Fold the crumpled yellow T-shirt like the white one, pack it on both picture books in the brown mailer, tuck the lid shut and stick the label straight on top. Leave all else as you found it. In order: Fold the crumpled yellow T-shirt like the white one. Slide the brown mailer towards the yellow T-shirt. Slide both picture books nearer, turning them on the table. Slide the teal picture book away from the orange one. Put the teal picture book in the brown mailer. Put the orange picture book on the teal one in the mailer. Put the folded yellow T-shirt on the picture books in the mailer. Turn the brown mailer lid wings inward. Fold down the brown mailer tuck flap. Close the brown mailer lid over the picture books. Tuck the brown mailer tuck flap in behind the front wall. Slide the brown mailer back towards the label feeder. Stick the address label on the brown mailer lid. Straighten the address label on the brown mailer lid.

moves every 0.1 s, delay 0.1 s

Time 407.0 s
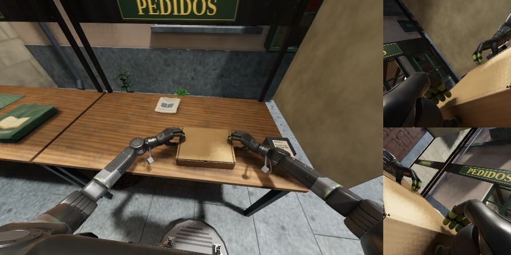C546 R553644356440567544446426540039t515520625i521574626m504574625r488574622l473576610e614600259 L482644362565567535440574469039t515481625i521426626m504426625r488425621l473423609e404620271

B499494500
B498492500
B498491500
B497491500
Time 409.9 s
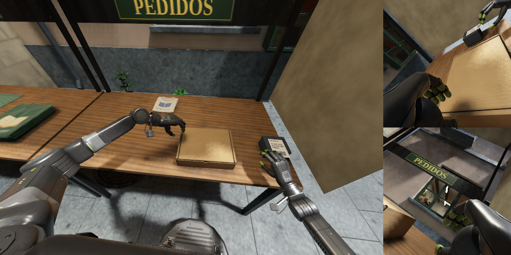C546 R585638329479545587485411542039t515520624i521574626m504574625r488574622l473576610e605615206 L480630365525596512410527465039t515480625i521426626m504426625r488425621l473423609e394591294

R535506488506515502500 L508492502494502514500
R536506489506515502500 L509492502494502514500
R536507490506515502500 L509492502495503513500
R533507492505513502500 L509493502495503512500
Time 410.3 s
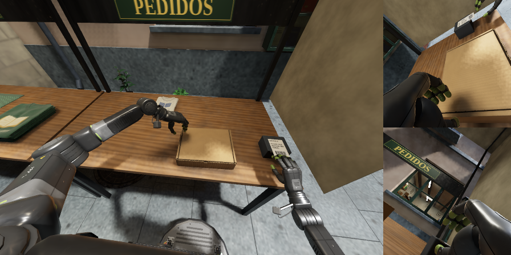C546 R598640325495537593495407537039t515520624i521574626m504574625r488574622l473576610e596619200 L482627365507600503406508466039t515480625i521426626m504426625r488425621l473423609e400585302

R530507494504512502500 L508494502496502511500
R524505497504509502500 L506495501497501508500
R518504498503507501500 L504497501498501506500
R509501499
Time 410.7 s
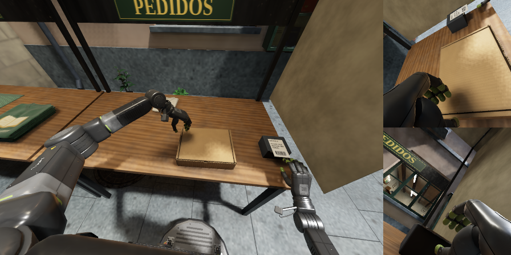C546 R610643323507532595502405532039t515520624i521574626m504574625r488574622l473576610e590623200 L484625365494600498405494468039t515480625i521426626m504426625r488425621l473423609e407581308

R503500499
hold
L499499499500500500500
hold
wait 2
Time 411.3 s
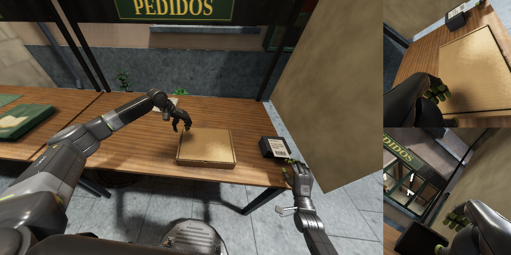C546 R612643323509531595503405531039t515520624i521574626m504574625r488574622l473576610e589623201 L484625365492600498405492469039t515480625i521426626m504426625r488425621l473423609e408580309

R500499501
hold
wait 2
R499498503
R499498506
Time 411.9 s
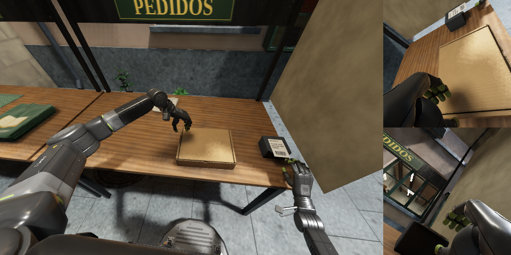C546 R612643323509531595503405531039t515520624i521574626m504574625r488574622l473576610e590624201 L484625365492600498405492469039t515480625i521426626m504426625r488425621l473423609e408580309

R499498511
R500499514 L499500500
R501499516
R502499516500499500500
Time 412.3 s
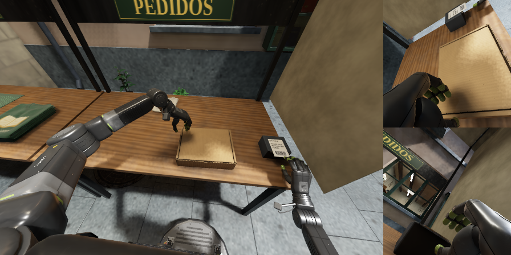C546 R612643327509531595503405531039t515520624i521574626m504574625r488574622l473576610e590624204 L484625365492600498405492469039t515480625i521426626m504426625r488425621l473423609e408580309

R501499515
R500499515
R499499514
R500499512
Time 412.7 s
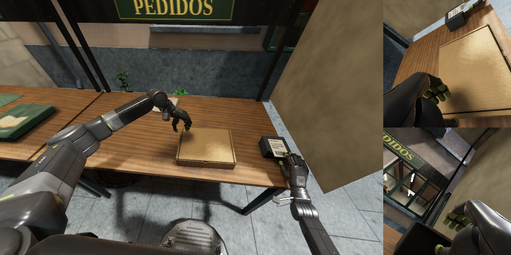C546 R612643333508531595502405531039t515520624i521574626m504574625r488574622l473576610e591625210 L484625365492600498405492469039t515480625i521426626m504426625r488425621l473423609e408581309

R500498509
R500499506
R499499503
hold
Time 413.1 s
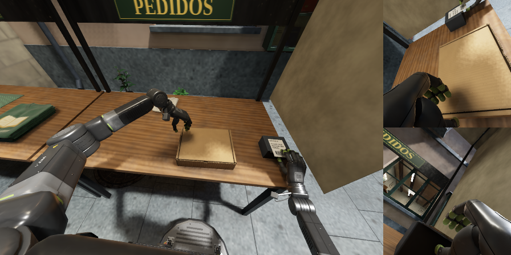C546 R612643337508531595502405531039t515520624i521574626m504574625r488574622l473576610e591626213 L484625365492600498405492469039t515480625i521426626m504426625r488425621l473423609e408581309

hold
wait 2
R500500500t500502500i500496500m500497500r500497500l500499500
Rt500505500i500494500m500495500r500495500l500497500
Ri500494500m500495500r500495500
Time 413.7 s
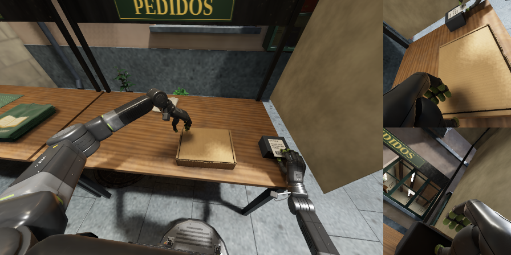C546 R612643337508531595502405531038t515520624i521573626m504573625r488574622l473576610e591626214 L484625365492600498405492469039t515480625i521426626m504426625r488425621l473423609e408581309

Ri500494500m500495500r500495500l500496500
Rt499503500i500494500m500495500r500495500l500496500
Rt499503500i500494500m500495500r500495500l500496500
Rt500504500i500494500m500495500r500494500l500495500
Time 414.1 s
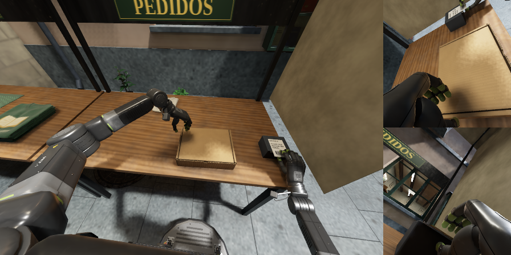C546 R612643337508531595502405531026t515525624i521566626m504567625r488567622l473572610e591626214 L484625365492600498405492469039t515480625i521426626m504426625r488425621l473423609e408581309

Rt500504500i500494500m500495500r500495500l500495500
Rt500504500i500493500m500495500r500494500l500494500
Rt500504500i500493500m500495500r500494500l500494500
Rt500504500i500493499m500495500r500494500l500494500
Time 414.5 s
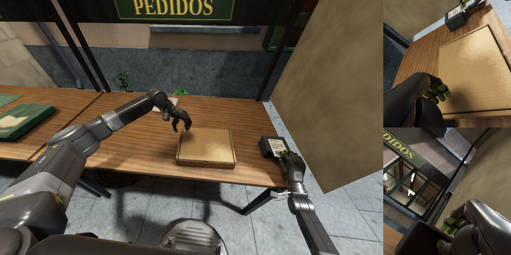C546 R612643337508531595502405531015t515529624i521558626m504561625r488561622l473566610e591626214 L484625365492600498405492469039t515480625i521426626m504426625r488425621l473423609e408581309

Rt500504500i500496499m500495500r500494500l500494500
Rt500504500i500498499m500495500r500494500l500494500
Rt500504500i500499499m500494500l500494499
Rt500505500m500499499r500499499l500495499
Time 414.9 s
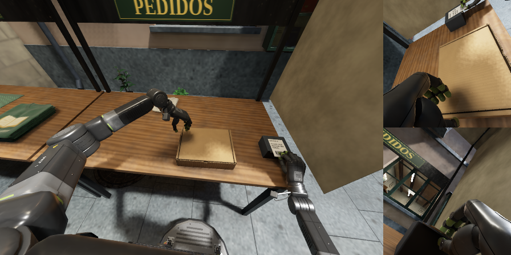C546 R612643337508531595502405531006t515534624i521555626m504555626r487554622l473558610e591626214 L484625365492600498405492469039t515480625i521426626m504426625r488425621l473423609e408581309

Rt500505500m500500499r500500499
Rt500505500l500498500
Rt500505500
Rt500501500l500498500
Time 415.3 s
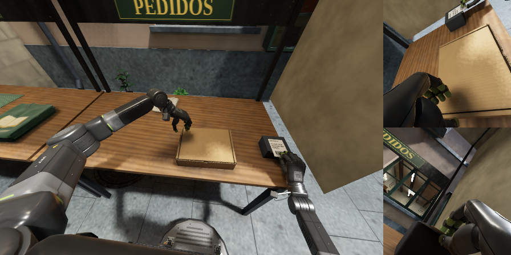C546 R612643337508531595502405531001t515539624i521555625m504555626r487554622l473553609e591626214 L484625365492600498405492469039t515480625i521426626m504426625r488425621l473423609e408581309

Rt501507497i499495498m501496498r501498499l500498500
Rt501515494i499491497m501494498r501497499
Rt502519492i499489496m501493497
Rt502518492
Rl500499500
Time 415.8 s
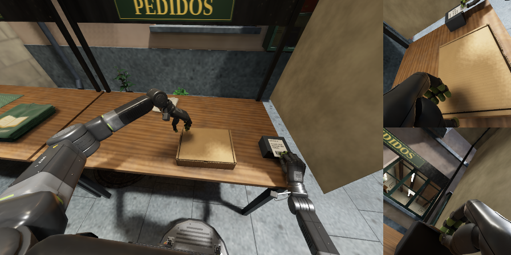C546 R612643337508531595502405531000t515541624i521554625m504554626r488554622l473551609e591626214 L484625365492600498405492469039t515480625i521426626m504426625r488425621l473423609e408581309

Rr500497499
R499499499i499489496
R500498499501500500500
R500496499
R500494499502500500500
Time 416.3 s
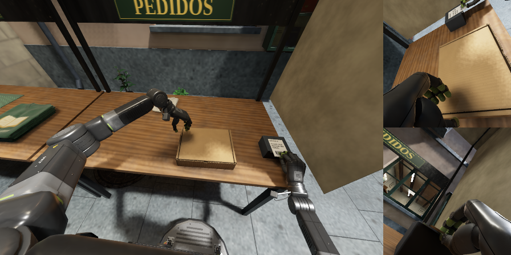C546 R612643337508531595502405531000t516542623i521553625m505554625r487553622l473550609e591626214 L484625365492600498405492469039t515480625i521426626m504426625r488425621l473423609e408581309

R500492500502500500500
R499491500
R499490500
R499491500501500500500
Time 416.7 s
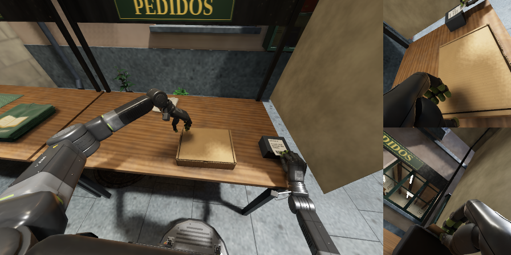C546 R612641337508529595502404529000t516543623i521553625m505554625r488552622l473550609e591626214 L484625365492600498405492469039t515480625i521426626m504426625r488425621l473423609e408581309

R500491500
R500491500
R499491501
R499492502t502515494r500499500
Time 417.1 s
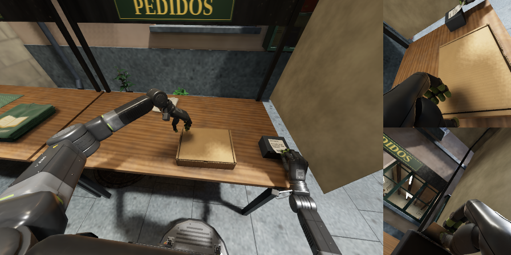C546 R612638338508528596502404528000t516543623i521553625m505554625r488551621l473550609e591626214 L484625365492600498405492469039t515480625i521426626m504426625r488425621l473423609e408581309

R499494501
R500495500
hold
hold
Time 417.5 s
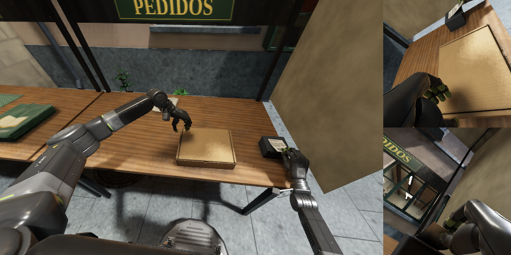C546 R612636338508528596502404528000t516543623i521553625m505554625r488550621l473550609e592626214 L484625365492600498405492469039t515480625i521426626m504426625r488425621l473423609e408581309

hold
R499497501
R500494502499500500500
R500489503498500500500
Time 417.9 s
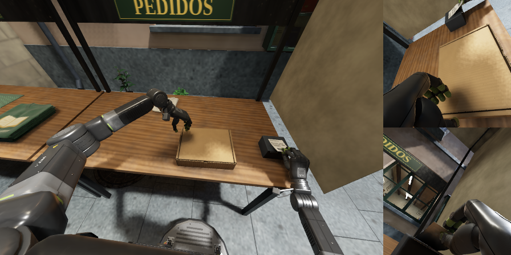C546 R612635338508528596502404528000t516543623i521553625m505554625r488550621l473550609e592626214 L484625365492600498405492469039t515480625i521426626m504426625r488425621l473423609e408581309

R500486502498500501500
R499485502498500501500
R500485502497500500500
R500485503
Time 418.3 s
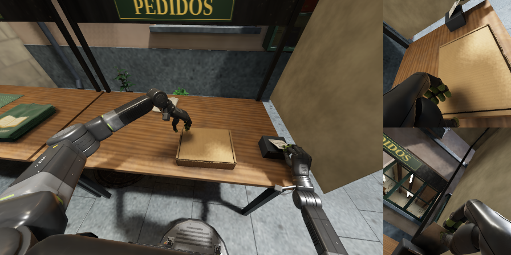C546 R612631340508531595503405531000t516543623i521553625m505554625r488550621l473550609e593625213 L484625365492600498405492469039t515480625i521426626m504426625r488425621l473423609e408581309

R499485504498500500500
R499486503498500500500
R499485502498500500500t502514494i499489495m500494497r500499500
R498485500
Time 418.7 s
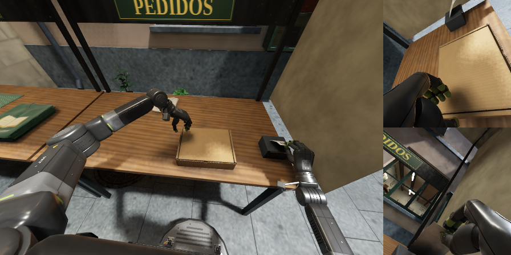C546 R613626341508534594503406534000t516543623i521553625m505554625r488550621l473550609e594624213 L484625365492600498405492469039t515480625i521426626m504426625r488425621l473423609e408581309

R497486499
R496486499
R495487498
R494488498
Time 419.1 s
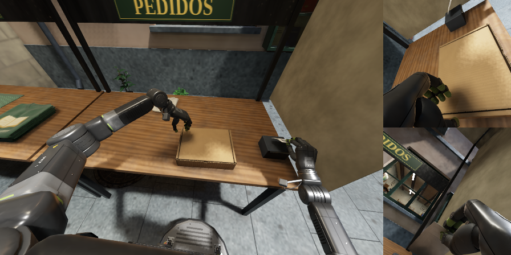C546 R612621341508535594503406534000t516543623i520553625m504553625r488549621l473550609e595624212 L484625365492600498405492469039t515480625i521426626m504426625r488425621l473423609e408581309

R493490497
R494492498
R495494498
R498496499
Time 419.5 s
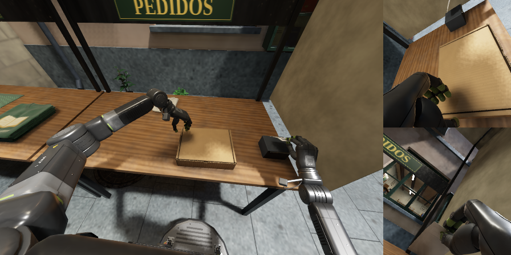C546 R610618340508535594503406534000t516543623i520553625m504553625r488549621l473550609e594624211 L484625365492600498405492469039t515480625i521426626m504426625r488425621l473423609e408581309

hold
hold
Rt501513495r500499500
hold
hold
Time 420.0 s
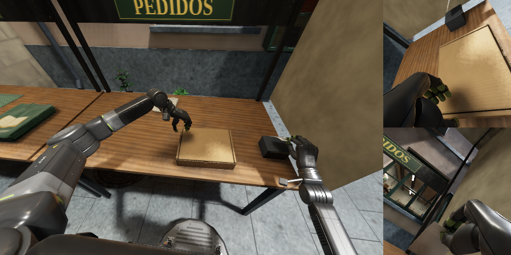C546 R609617340508534594503406534000t516543623i520553625m504553625r488549621l473550609e593624211 L484625365492600498405492469039t515480625i521426626m504426625r488425621l473423609e408581309

Re509495499
Re514491498
Re517489498
Re516489498
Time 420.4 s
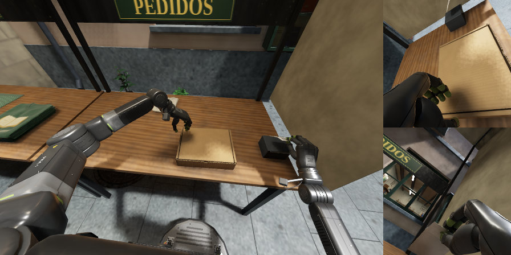C546 R609617340508534594503406534000t515543623i520553625m504553625r488548621l473550609e596623210 L484625365492600498405492469039t515480625i521426626m504426625r488425621l473423609e408581309

Re518488499
Re520486499
Re522483500
Re523480502
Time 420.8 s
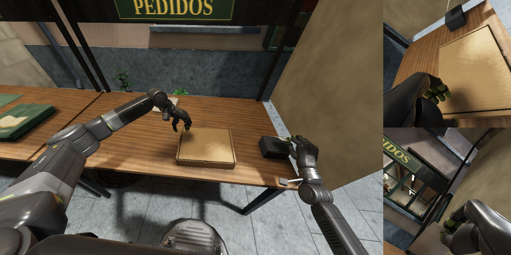C546 R609617340508534594503406534000t515543623i520553625m504553625r488548621l473550609e603618210 L484625365492600498405492469039t515480625i521426626m504426625r488425621l473423609e408580309

Re525477504
R499499500e527475506
Re528473508
Re528470511
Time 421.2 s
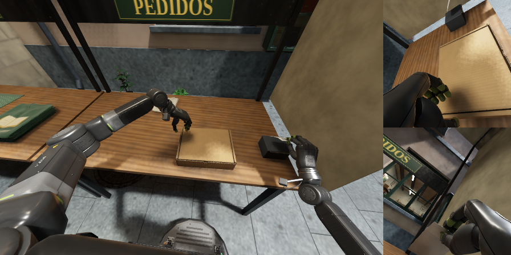C546 R609617340508534594503406534000t515543623i520553625m504553625r488548621l473550609e612610211 L484625365492600498405492469039t515480625i521426626m504426625r488425621l473423609e408581309

Re527468513
Re525468515
R497499500e519475514
R490498501e509489509 L500500500500501500500
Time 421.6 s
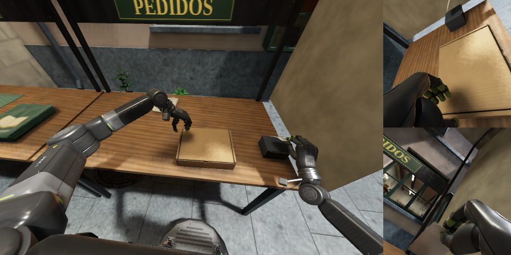C546 R609617340508534594503406534000t515543623i520553625m504553625r488548621l473550609e622599216 L484625365492600498405492469039t515480625i521426626m504426625r488425621l473423609e408581309

R481498502500499500500 L500500500500502499500
R469498503 L501500500500503499500
R462498504 L502501500500504499500
R458498503 L502501500500505499500
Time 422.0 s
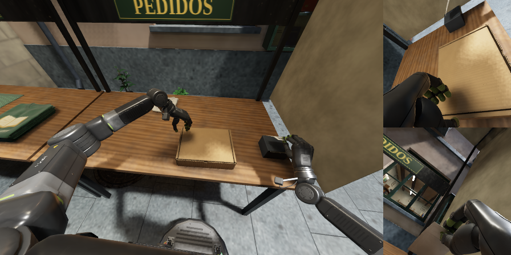C546 R603617341508534594503406534000t515543623i520553625m504553625r488548621l473550609e623598218 L484625366493600498405492471039t515480625i521426626m504426625r488425621l473423609e408581309

R458499503500499500500 L502502501500505499500
R460500502 L502501500501504499500
R460500503 L503501500501504499500
R461499503 L503501500501504498500
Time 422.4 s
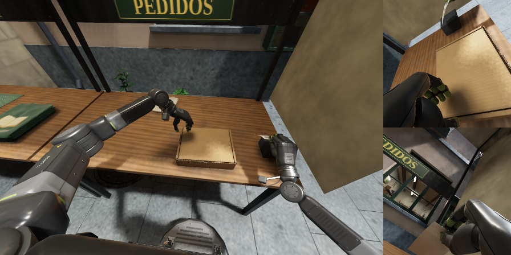C546 R588617342507535594502406535000t515543623i520553625m504553625r488548621l473550609e616607220 L486626366494600498403493477039t515480625i521426626m504426625r488425621l473423609e410581310

R461499504500499500500e481520510 L503501501500504498500
R460500504e480519511 L503501501500504499500
R460500505 L502501501500505499500
R461500505 L502501500500505499500
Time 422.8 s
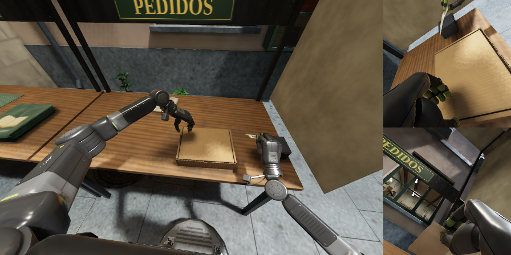C546 R574617344506535594502406535000t515543623i520553625m504553625r488548621l473550609e609615223 L487627366496600499402495482039t515480625i521426626m504426625r488425621l473423609e412582310

R461500505t501513495i500488495r500499500 L502502500500504499500
R462499504500499500500 L503501500500504499500
R462500504 L503501500501504499500
R462500503i498490495r500499499 L504501500501504499500
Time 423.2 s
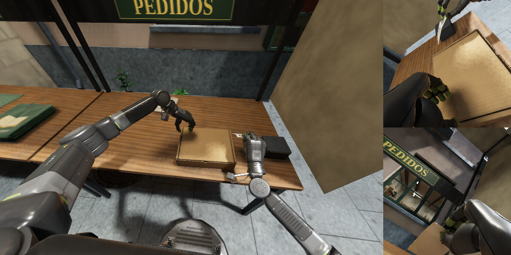C546 R559618346506535594502406535000t516542623i522552625m504553625r488547621l473550609e599623227 L489628367497600499401497488039t515480625i521426626m504426625r488425621l473423609e414583311

R461502503500499500500 L504502500500504499500
R461502502 L503501500500505499500
R461503503 L503501500500505499500
R461504503501499500500i499488495e474510513 L503501500500505499500
